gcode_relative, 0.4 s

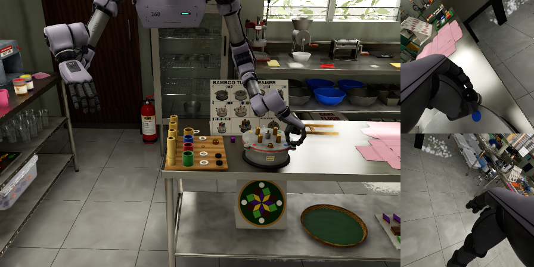R 481 -311 414, 0 0 -100, 82 57 0, 96, tips 15 -12 123, 26 105 124, 5 106 125, -16 106 122, -40 102 103. L 281 506 116, 0 -1 -100, -11 -99 1, 22, tips 16 -28 124, 22 -65 125, 5 -65 124, -11 -40 62, -27 -38 56. Base. Camera 1582 -102 806, -90 13 -43, 14 99 0

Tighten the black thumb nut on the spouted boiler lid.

T2 G91 G1 X-0.4 Y0.5 Z-0.3 A0.0 B0.0 C-44.4 S7.7
T2 M100 (index) 0.9 0.0 0.4
T2 M100 (ring) 0.0 -1.0 -2.5
T2 M100 (little) -0.1 0.0 -2.7
